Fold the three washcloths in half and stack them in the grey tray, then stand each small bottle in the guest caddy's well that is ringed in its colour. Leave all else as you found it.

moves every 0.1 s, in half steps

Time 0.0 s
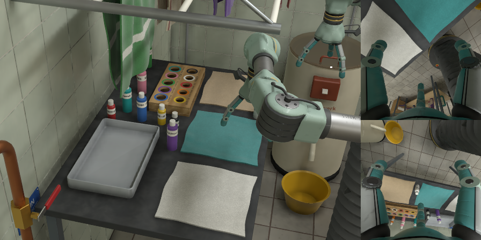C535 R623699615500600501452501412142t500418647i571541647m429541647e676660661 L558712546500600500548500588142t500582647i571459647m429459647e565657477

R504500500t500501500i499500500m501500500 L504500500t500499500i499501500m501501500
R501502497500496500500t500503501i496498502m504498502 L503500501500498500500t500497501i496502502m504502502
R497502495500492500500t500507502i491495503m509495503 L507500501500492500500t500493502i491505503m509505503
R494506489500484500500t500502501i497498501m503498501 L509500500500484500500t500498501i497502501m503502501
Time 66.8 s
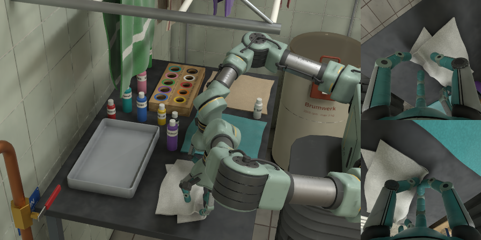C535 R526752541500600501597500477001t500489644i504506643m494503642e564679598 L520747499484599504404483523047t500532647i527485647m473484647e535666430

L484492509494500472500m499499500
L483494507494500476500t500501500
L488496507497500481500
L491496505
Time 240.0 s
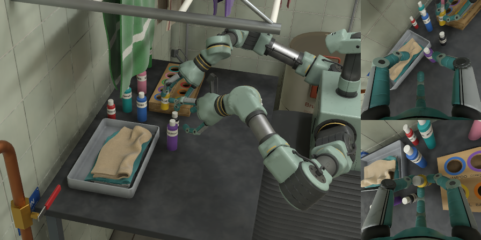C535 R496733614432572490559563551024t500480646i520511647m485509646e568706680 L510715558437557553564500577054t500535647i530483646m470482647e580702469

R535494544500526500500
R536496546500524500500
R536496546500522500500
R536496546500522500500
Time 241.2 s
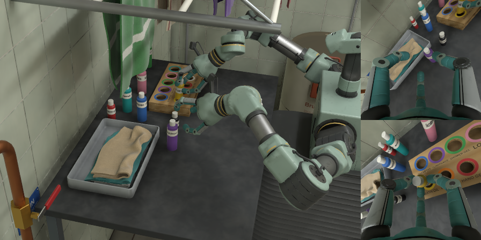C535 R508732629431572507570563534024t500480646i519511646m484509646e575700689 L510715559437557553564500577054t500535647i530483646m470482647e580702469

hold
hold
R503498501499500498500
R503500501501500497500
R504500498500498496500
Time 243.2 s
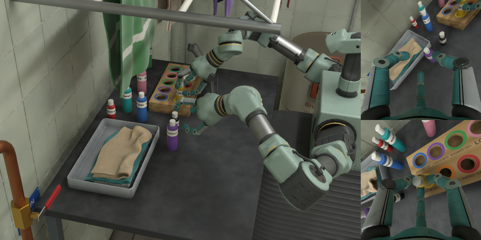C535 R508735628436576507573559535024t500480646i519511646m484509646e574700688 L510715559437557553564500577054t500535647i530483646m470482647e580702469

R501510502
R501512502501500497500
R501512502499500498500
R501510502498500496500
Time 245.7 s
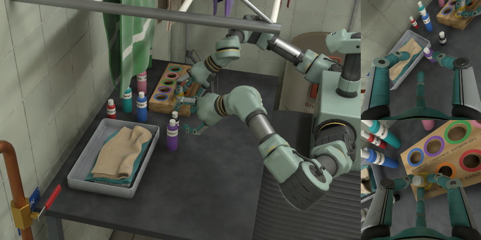C535 R508741629438578507575557534027t500478647i521512647m484509646e573703688 L510715559437557553564500577054t500535647i530483646m470482647e580702469

R503492501t500499500i501500500m498501500
R503490501t500496500i503502500m496502500
R505488502t500492500i507504500m491506500
R507488501t500497500i503502500m495503501
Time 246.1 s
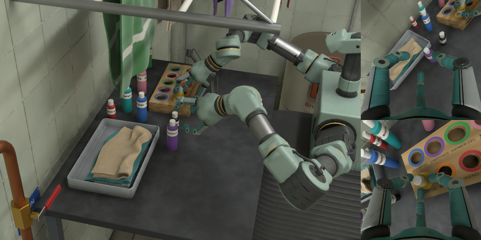C535 R508740629438578507575557534038t500472647i525514646m478513646e573703688 L510715559437557553564500577054t500535647i530483646m470482647e580702469

R512484501t500495500i504503500m493504501
R513482500t500496500i503502500m495503501
R516478500
R515478499t500498500m497502500
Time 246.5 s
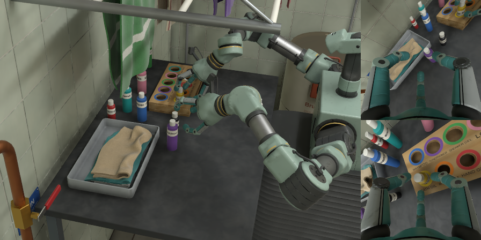C535 R510737628438578507575557534048t500468647i528516646m473516647e574701688 L510715559437557553564500577054t500535647i530483646m470482647e580702469

R513480500t500499500
R512484501
hold
R505492502
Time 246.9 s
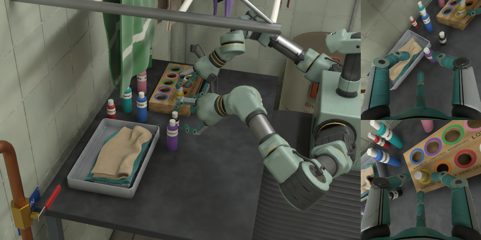C535 R511735628438578507575557534050t500467647i528516646m471517647e575699689 L510715558437557553564500577054t500535647i530483646m470482647e580702469

hold
hold
hold
R507494508502500504500
R514490517505498509500t500499500i501501500
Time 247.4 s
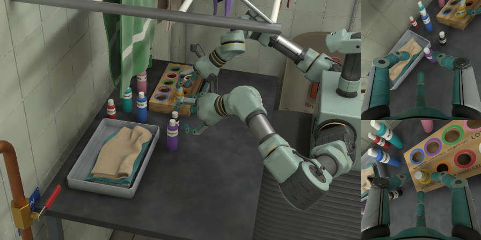C535 R511735628438578507575557535050t500467647i528516646m471517647e575699689 L510715558437557553564500577054t500535647i530483646m470482647e580702469

R524482532509498516500
R530478547512496523500t500499500m499500500
R531482561513500525500
R526488573511504524500
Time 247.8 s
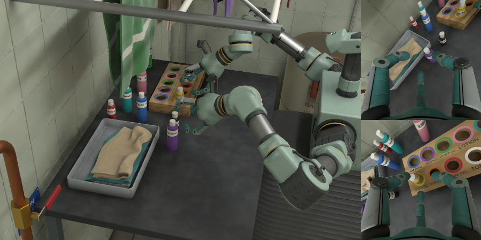C535 R515732635430570510568562539051t500466647i529517646m471517647e579697695 L510715559437557553564500577054t500535647i530483646m470482647e580702469

R512494580507508521500
R497498583505510518500
R481500583504512516500
R470500580503512514500
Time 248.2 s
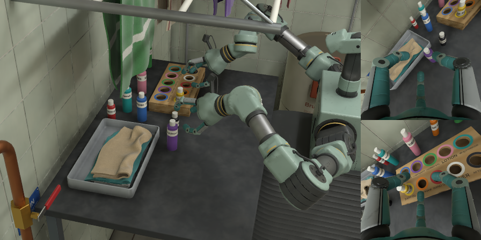C535 R515732648423562516563568538052t500466647i529517646m470517647e585699703 L510715559437557553564500577054t500535647i530483646m470482647e580702469

R459500575502516512500
R452500571503518510500e508504511
R446500568502522508500e503496501
R441498564503522505500e498490492
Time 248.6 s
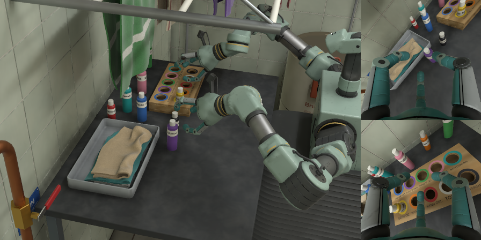C535 R507732659422557524562571533052t500466647i529517646m470517647e587700707 L510715559437557553564500577054t500535647i530483646m470482647e580702469

R437500559503522505500e491490484
R435502556503520505500t500499500i501500500m499501500e486490478
R432504551501520506500e479490470
R427504546500520504500t500498500i501501500e474490464
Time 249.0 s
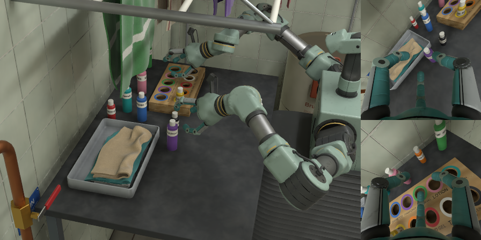C535 R498732668424556533564572528053t500466647i530517646m470517647e586698704 L510715558437557553564500577054t500535647i530483646m470482647e580702469

R424506541499520503500t500499500i501501500e465498457
R424508537501518502500t500499500i501501500m499501500
R426510531501518502500e460512451
R430512526501516502500i501500500e460510447
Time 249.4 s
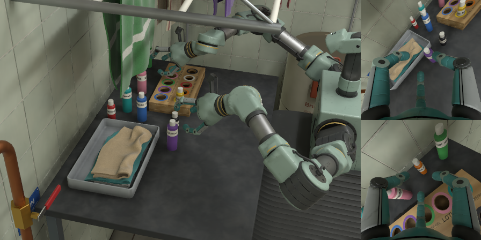C535 R484734675427555542566573520055t500464647i531518647m469518647e580698697 L510715559437557553564500577054t500535647i530483646m470482647e580702469

R444510519500512500500
R459506513500508500500
R477502508
hold
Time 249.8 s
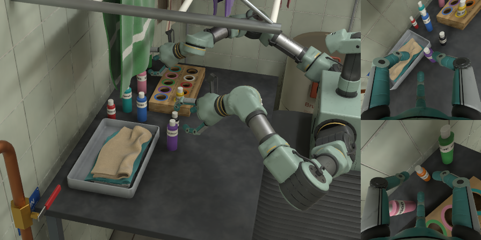C535 R476736677430555546567572516056t500464647i531518647m469518647e576699691 L510715558437557553564500577054t500535647i530483646m470482647e580702469

R496498502501502502500
hold
hold
hold
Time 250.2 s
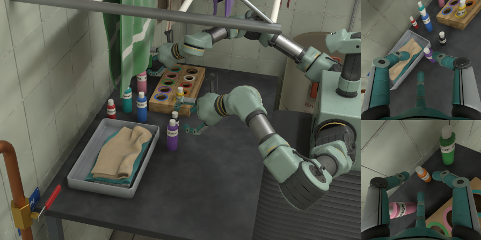C535 R476736677430554547567573516056t500464647i531518647m469518647e575699690 L510715559437557553564500577054t500535647i530483646m470482647e580702469

R499500503
R494504506
R488510511
R483516514
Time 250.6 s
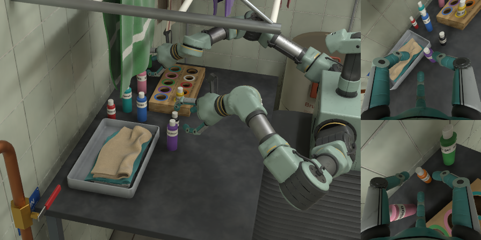C535 R474737678430554547567573516056t500464647i531518647m469518647e575700690 L510715558437557553564500577054t500535647i530483646m470482647e580702469

R477522517
R474526519498498501500
R472526520
R474524519
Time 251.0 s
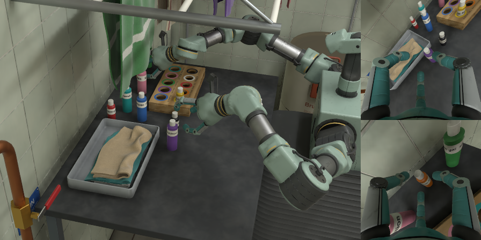C535 R470741681430554546567573516056t500464647i531518647m469518647e573705689 L510715559437557553564500577054t500535647i530483646m470482647e580702469

R479518516
R486514512
hold
hold
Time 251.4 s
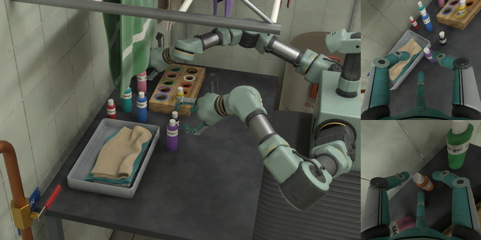C535 R467744683430554546567573516056t500464647i531518647m469518647e571708689 L510715559437557553564500577054t500535647i530483646m470482647e580702469

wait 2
R502498504t500502500i498499500m502499500
R502500504t500505498i494497498m507496498
Rt500505500i496498500m505497500
R504498503t500504500i496498500m504498500
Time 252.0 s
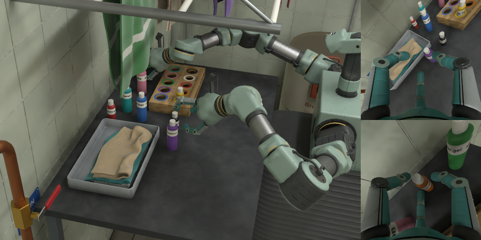C535 R467744683430554546567573516047t500468646i527516646m473516646e571708689 L510715559437557553564500577054t500535647i530483646m470482647e580702469

Rt500500501i500500501m499500501
Rt500503499i496498499m505497499
Rt500502500i499499500m501499500
Rt500503499i497498499m504498499
Rt500500501i500500501m499501501
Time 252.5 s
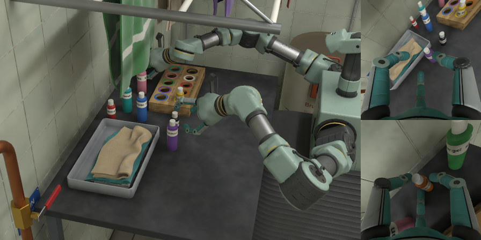C535 R467744683430554546567573516041t500471647i525514647m475514647e571708689 L510715559437557553564500577054t500535647i530483646m470482647e580702469

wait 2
Rt500504500i497498500m504498500
Rt500505500i495497500m505497500
Rt500505500m505497500
Rt500505500i496498500m505497500
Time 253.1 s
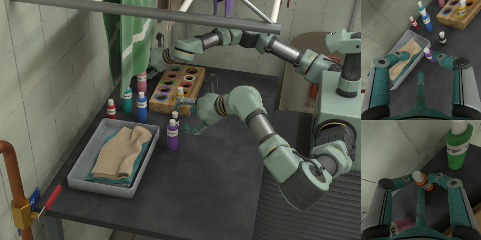C535 R467744683430554546567573516032t500476647i521512647m479512647e571708689 L510715559437557553564500577054t500535647i530483646m470482647e580702469

Rt500505500i495497500m503498500
Rt500501499i498499499m503499499
Rt500503498i493496497m506497497
Rt500507497i489494495m510495495
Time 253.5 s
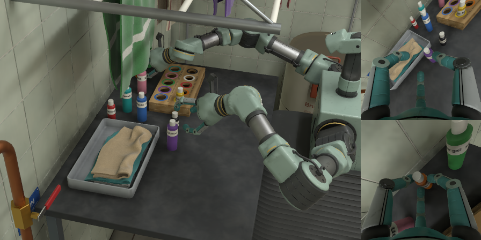C535 R467744683430554546567573516027t500478646i519512647m483509646e571708689 L510715559437557553564500577054t500535647i530483646m470482647e580702469

hold
Rt500508497i491493496m506497498
Ri494492496m504497498
hold
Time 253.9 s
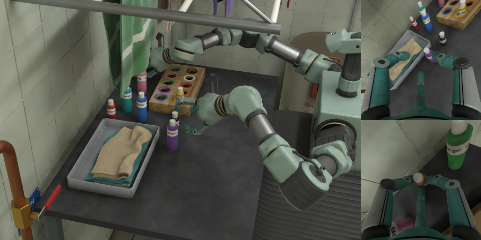C535 R467744683430554546567573516020t500479646i516512646m488507644e571708689 L510715558437557553564500577054t500535647i530483646m470482647e580702469

hold
R503496501i495492497m503498499
R503492501
R503486501
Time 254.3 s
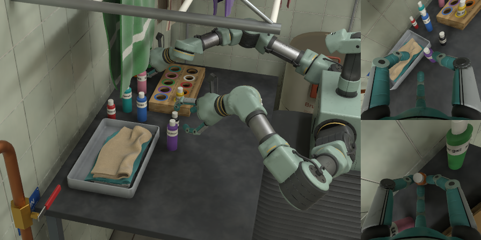C535 R467744683430554546567573516019t500479646i517511646m489506644e572708689 L510715559437557553564500577054t500535647i530483646m470482647e580702469

R504480500
R506478499i494491496
R508476498
R510478497
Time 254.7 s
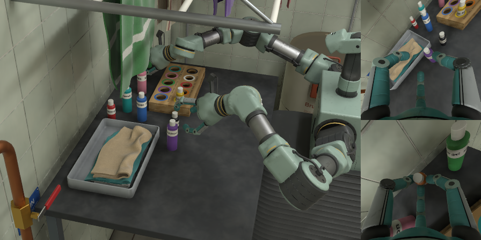C535 R468741683429554546566573516019t500479646i517511646m490506643e572706689 L510715559437557553564500577054t500535647i530483646m470482647e580702469

R510482497
R508488498i495490496m501499499
R506492499
hold
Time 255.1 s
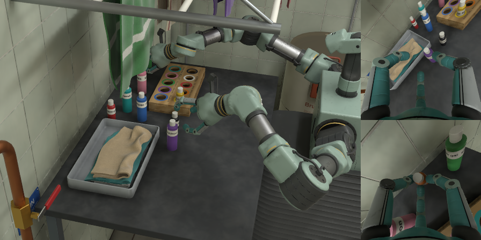C535 R469739682430554546567573516019t500479646i518510646m490506643e573705689 L510715559437557553564500577054t500535647i530483646m470482647e580702469

hold
hold
R508494498502498499500
R512490493502496499500m500500501
R525484487504492498500
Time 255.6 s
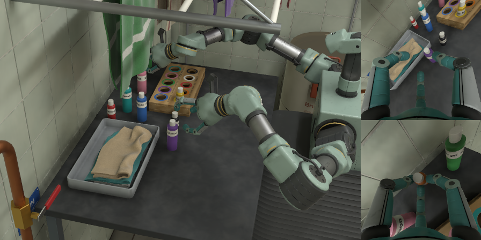C535 R470739682429554545567572517019t500479646i518510646m490506643e573704689 L510715559437557553564500577054t500535647i530483646m470482647e580702469

R533480482505488497500
R542476477507484496500
R547478474506482494500
R552478470504480495500
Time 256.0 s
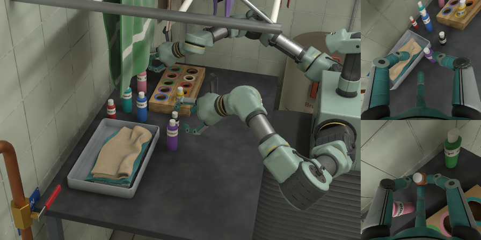C535 R476736678427554541566570525019t500479646i518510646m490506644e577700693 L510715559437557553564500577054t500535647i530483646m470482647e580702469

R555480470500478496500
R555482470495478496500
R555484472494478497500
R553486471494478497500
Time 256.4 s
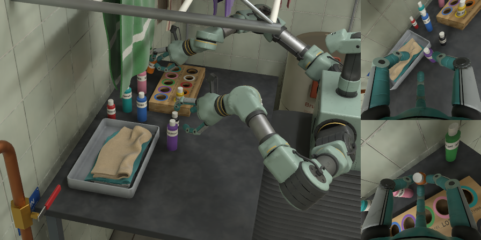C535 R484733672424557531564569532019t500479646i518510646m490506644e582698699 L510715559437557553564500577054t500535647i530483646m470482647e580702469

R549488473494480497500
R540492481494484497500
R531494486495488498500
R519496492
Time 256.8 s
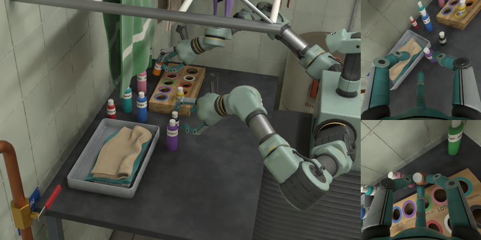C535 R490732669422558523562570536019t500479646i518510646m490506644e587697704 L510715559437557553564500577054t500535647i530483646m470482647e580702469

hold
hold
Ri493491496
hold
Rm499499499
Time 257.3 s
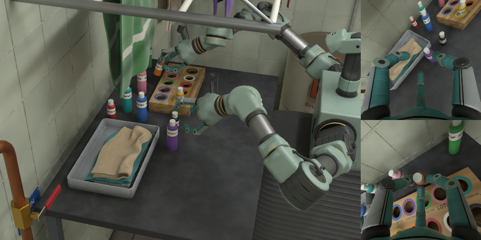C535 R490732669422558522562570536019t500479646i518510646m490506644e587697705 L510715559437557553564500577054t500535647i530483646m470482647e580702469

hold
Re492518502
Ri492492495m503499499e486538508
R503498501e481554510
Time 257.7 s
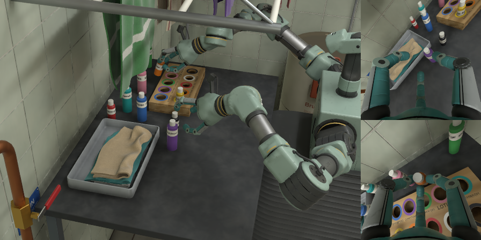C535 R490732668422558522562570536019t500479646i518510646m490505643e587699705 L510715558437557553564500577054t500535647i530483646m470482647e580702469

Ri493491495m501501500e478562510
R503498501500500500500e480564509
Re477566503
hold
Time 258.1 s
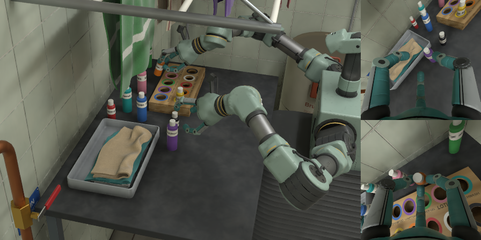C535 R490732668422559521562570536019t500479646i517510646m490506643e584708707 L510715559437557553564500577054t500535647i530483646m470482647e580702469

Re489534501
hold
Ri494491496m500499500
hold
